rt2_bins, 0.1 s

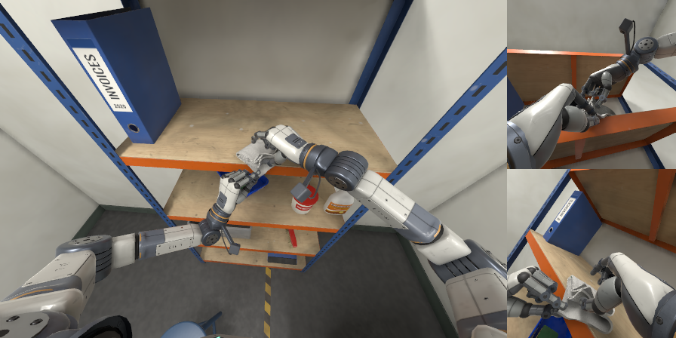R 474 16 1350, 43 51 -74, 50 55 67, 33, tips 15 14 124, 15 81 126, 6 44 75, -10 40 66, -22 39 59. L 440 25 1287, 73 -68 7, -1 -11 -99, 0, tips 15 -39 126, 16 -53 126, 6 -45 63, -10 -43 56, -22 -42 51. Camera 119 7 1666, 67 6 -74, 8 -100 0

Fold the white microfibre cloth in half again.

0 128 127 127 128 128 128 181 128 129 128 128 126 128 128 128 128 128 128 128 128 128 128 128 128 128 128 128 128 255 128 128 128 128 128 128 128 128 128 128 128 128 128 128 128
